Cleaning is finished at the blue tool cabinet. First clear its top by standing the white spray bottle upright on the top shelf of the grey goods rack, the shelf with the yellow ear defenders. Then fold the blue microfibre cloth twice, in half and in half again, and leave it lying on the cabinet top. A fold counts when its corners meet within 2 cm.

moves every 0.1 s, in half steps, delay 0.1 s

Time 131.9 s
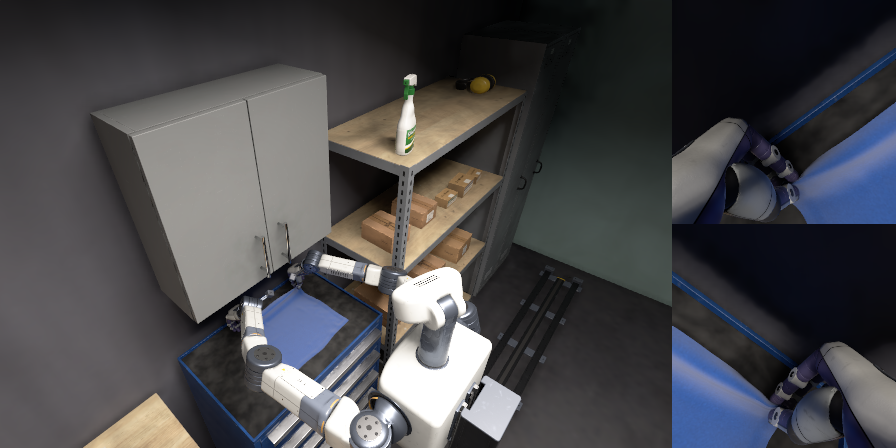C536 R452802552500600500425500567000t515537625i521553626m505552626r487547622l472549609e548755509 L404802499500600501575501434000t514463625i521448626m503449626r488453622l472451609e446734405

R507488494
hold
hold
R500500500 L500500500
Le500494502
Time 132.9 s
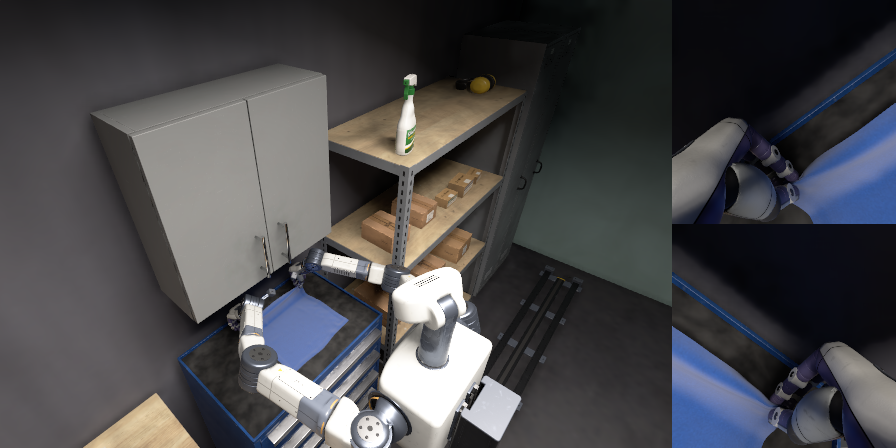C536 R453799551500600500425500567000t515537625i521553626m505552626r487547622l472549609e551755511 L406799497500600500575500434000t514463625i521448626m503449626r488453622l472451609e443729402

hold
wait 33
R519484485 L519482485
R538466469 L540466468
R557454454 L557454452e473438443
R567454444 L569454443
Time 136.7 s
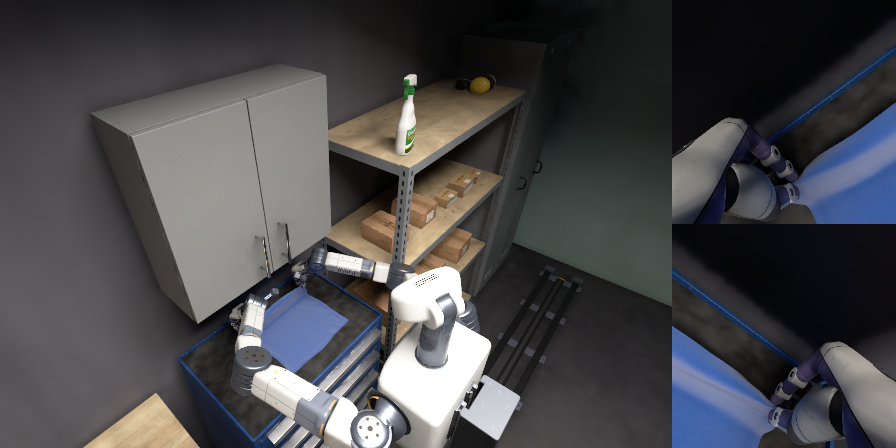C536 R458795547500600500425500567000t515537625i521553626m505552626r487547622l472549609e556755514 L411795493500600501575500434000t514463625i521447626m503449626r488453622l472451609e441725398

R573464441 L575464440
R573480441 L576480438
R571500443 L571500441e488474458
R566516446 L568516446
R557528452e556510504 L559528454
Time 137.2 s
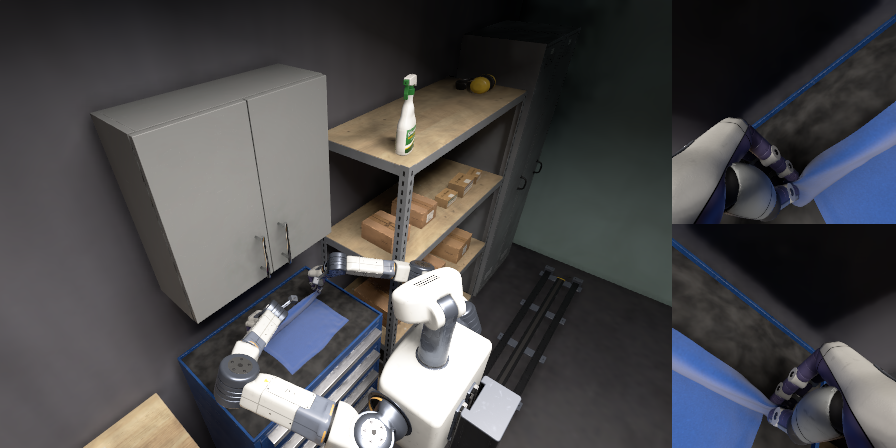C536 R477789532500600501425499567000t515537625i521553626m505552626r487547622l472549609e576757519 L430789478500600501575501434000t514463625i521447626m503449626r488453622l472451609e436713384

R550534458 L552534459
R545540463 L545540463
R542542466 L542542466
R536540469 L538540469e498514500
R531534475 L533536472
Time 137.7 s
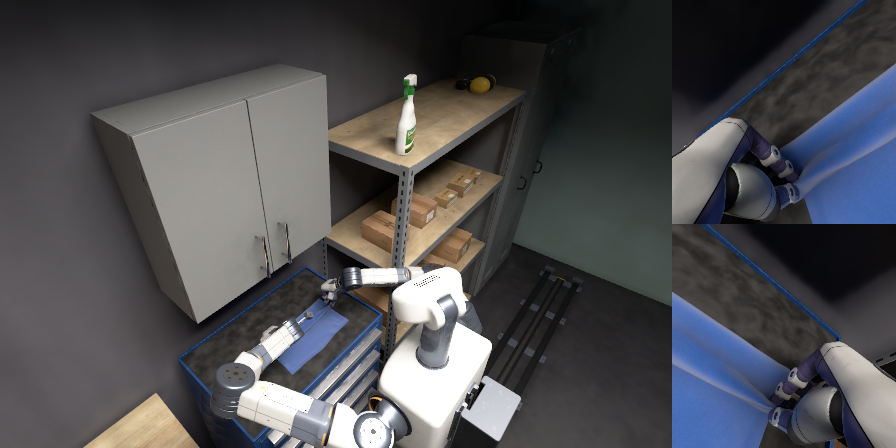C536 R489799521500600500426500567000t515537625i521553626m505552626r487547622l472549609e589761518 L443799467500600501575500434000t514463625i521447626m503449626r488453622l472451609e434716379

R519522485 L521522483
hold
hold
R500500500
L500500500
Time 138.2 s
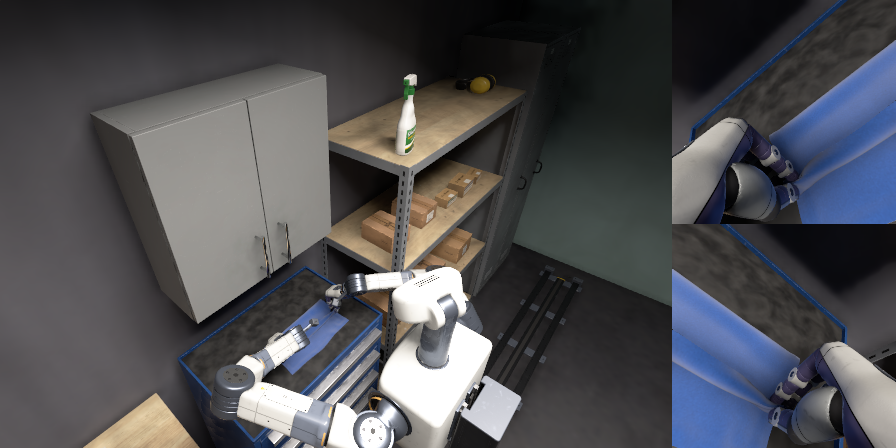C536 R493803519500600500425500567000t515537625i521553626m505552626r487547622l472549609e593763518 L446803464500600500575500434000t514463625i521447626m503449626r488453622l472451609e433718379

hold
hold
hold
R498500500
hold
hold
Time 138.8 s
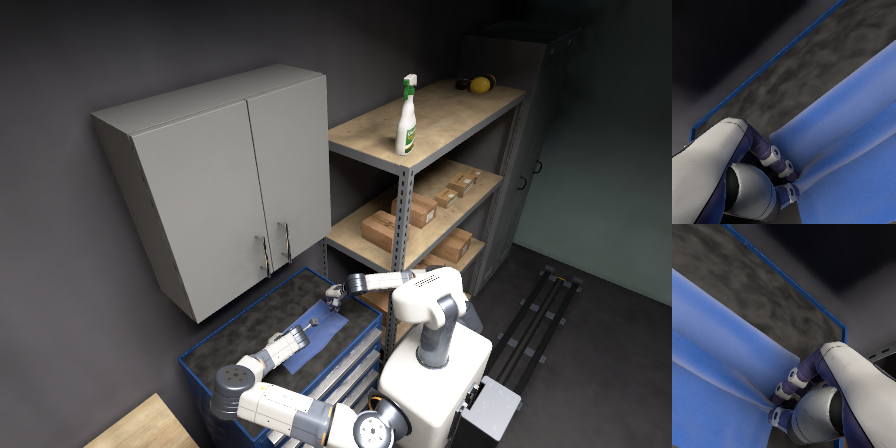C536 R493803519500600500425500567000t515537625i521553626m505552626r487547622l472549609e593763518 L446803464500600500575500434000t514463625i521447626m503449626r488453622l472451609e433718379

hold
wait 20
R511506487 L510506490
R521510475 L517512478
R521516475 L517518478
R516520482 L511518483
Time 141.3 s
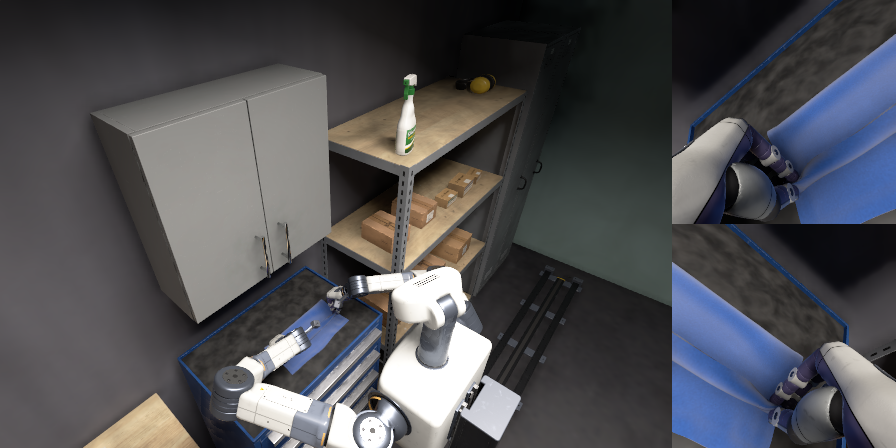C536 R495804515500600500425500567000t515537625i521553626m505552626r487547622l472549609e596764517 L449804462500600500575500434000t514463625i521447626m503449626r488453622l472451609e433719378

R506514490 L506514492
R502506498
hold
hold
hold
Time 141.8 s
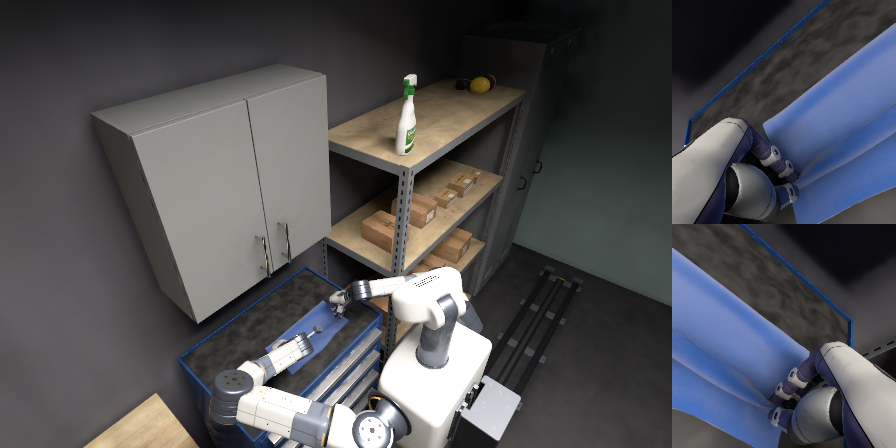C536 R497806514500600500425500567000t515537625i521553626m505552626r487547622l472549609e596764517 L450806460500600500575500434000t514463625i521447626m503449626r488453622l472451609e433721378

hold
hold
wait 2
Rt504535483i499480491m500491495r500502500l500501501 Lt505467484i498522490m502510495r500498500l500499501
R502500498t502517492i500496497m499503498r500508501l498510502 Lt503484493i499507497m501497498r499493500l496489502
Rt500491499i501514500m499518500r499525501l498523502 Lt501509499i500484501m500478501r499476501l498476501
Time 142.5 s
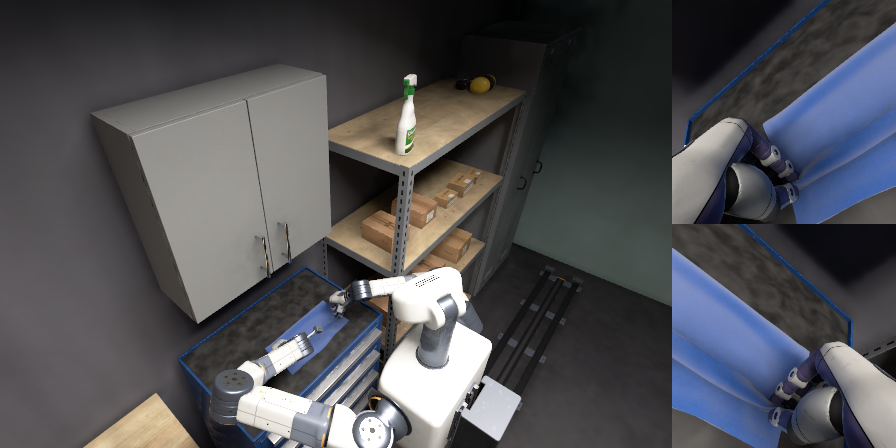C536 R497806514500600500425500567001t515538625i520554626m504553626r487548622l472551610e596764517 L450806460500600500575500434000t515463625i521447626m505448626r488452622l472450610e433721378

Rt500476500i501523499m500521500r499527501l499527500 Lt500524500i500474500m499475501r499474501l500475500
Rt500472501i500521499m501516500r501518499l502517499 Lt501527501i500478499m500481499r501482500l502483499
Rt500483500i500514499m500512499r502509499l502508499 Lt500516500i500487498m500490498r501491499l501490499
Rt500495500i500505500m500506500r501506499l502505499 Lt500504500m500496499r501494499l502494499
Rt500501500 Li500499500
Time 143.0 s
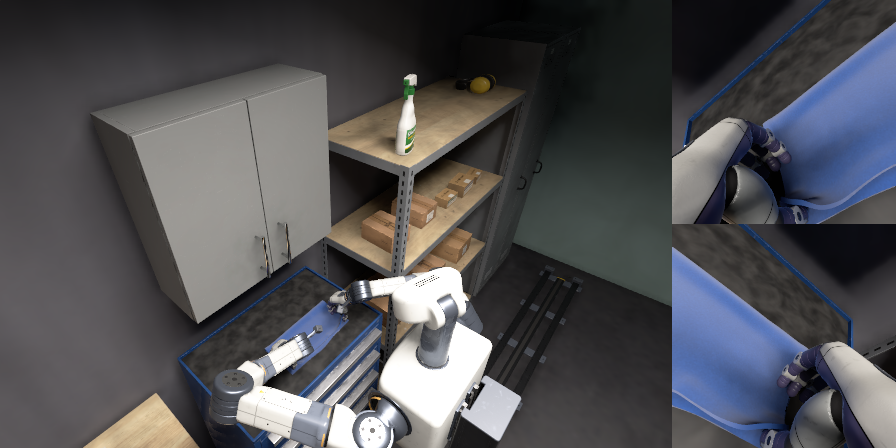C536 R497806513500600500425500567049t515514624i521578625m504576625r487576622l471578610e597764517 L450806460500600500575500434049t515486625i521422626m504422625r487425622l471422610e433721378

Rt500501500
hold
R502500500 L502500498
R507502494 L506500492
R510502490 L510502490
R512500489 L512502489
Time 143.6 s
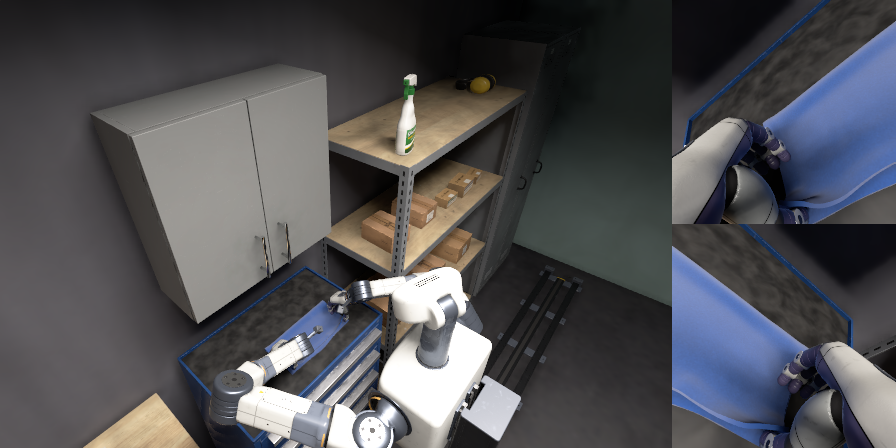C536 R497806513500600500425500567050t515514624i521580625m504579625r487580622l472582609e597764517 L450806460500600500575500434050t515486625i521421626m504421625r488421622l473418609e433721377

R515500486 L515500486
R522500481 L522500481e500492498
R533500472 L533500472
R541498464 L541498464
R541486464 L541486464
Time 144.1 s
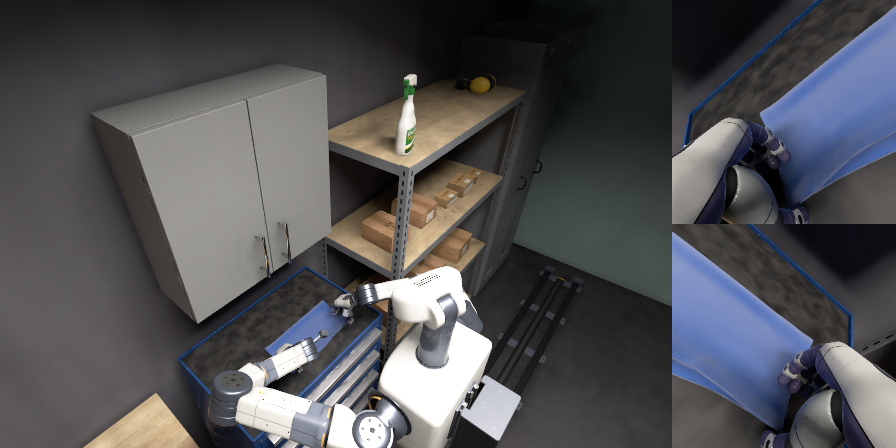C536 R504806507500600500425500567050t515514624i521580625m504579625r487580622l472582609e603764516 L457807454500600500575500434050t515486625i521421626m504421625r488421622l473418609e432721376

R527458475 L529458475
R513438487e501472514 L513436487e503456487
R505434495 L505434495e505450485
R502448500 L502450500
R500474500 L500474500
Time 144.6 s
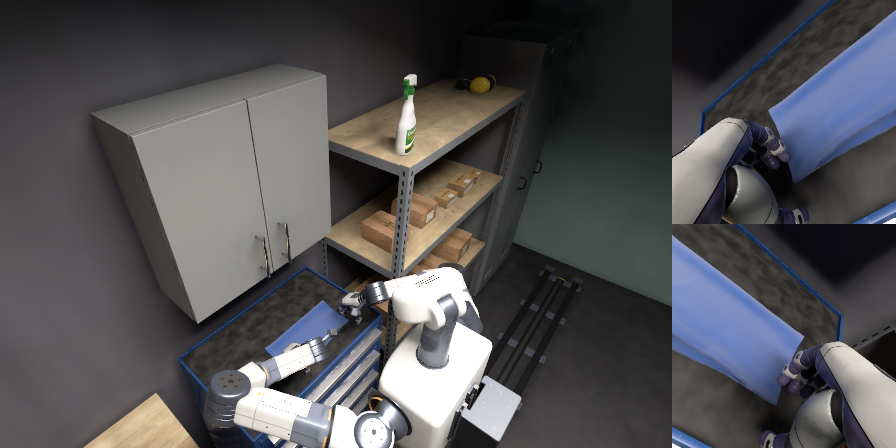C536 R509794503500600500425500567050t515514624i521579625m504579625r487580622l472582609e604758518 L462794449500600501575501434050t515486625i521421626m504421625r488421622l473418609e433712372

R498494500
R498500500
hold
hold
hold
